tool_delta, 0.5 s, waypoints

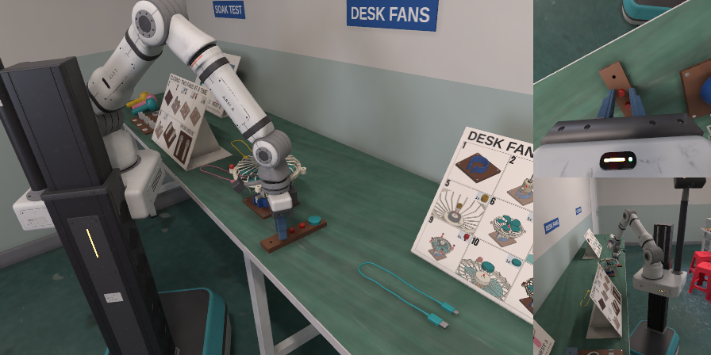R -25 570 797, 0 100 0, -20 0 98, 25. Base. Camera 603, -5 46 88, 99 11 0

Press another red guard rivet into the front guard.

R499500504500500500475 B500500500
